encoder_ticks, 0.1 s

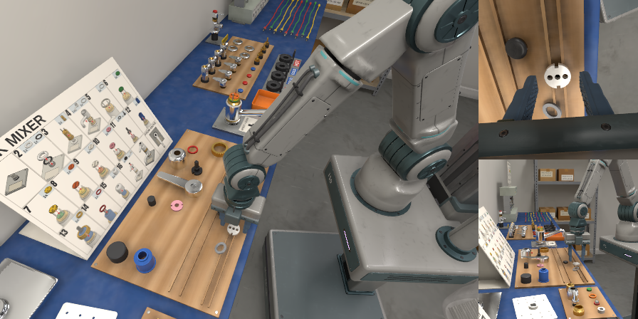R joints -19 27 -4 123 3 30 120, 461 112 37, 0 0 -100, -95 31 0, 48. Torso joints 530. Camera 499 431 641, -6 -66 -75, -100 -1 9
1832,2358,2004,3444,2086,2390,3418,48,530

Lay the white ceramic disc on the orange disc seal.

1833,2374,2004,3445,2089,2372,3416,48,530
